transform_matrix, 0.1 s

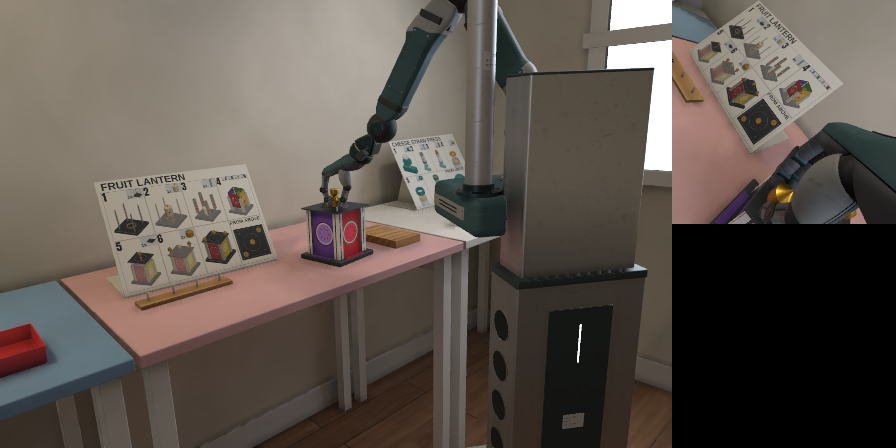R 317 411 172, 2 10 -99, 60 79 10, 15, tips 15 29 124, 22 57 125, 4 62 125. Base. Camera -990 574 437, 96 -12 -24, -14 -99 -4
matrix: -0.798 0.602 0.021 0.317 0.601 0.793 0.104 0.411 0.046 0.096 -0.994 0.172; gripper: 0.015; thumb: 0.015 0.029 0.124; index: 0.022 0.057 0.125; middle: 0.004 0.062 0.125
base: 0.000 0.000 0.000

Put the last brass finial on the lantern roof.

matrix: -0.798 0.602 0.022 0.317 0.601 0.793 0.102 0.411 0.044 0.095 -0.995 0.168; gripper: 0.001; thumb: 0.016 0.036 0.123; index: 0.021 0.052 0.123; middle: 0.004 0.059 0.124
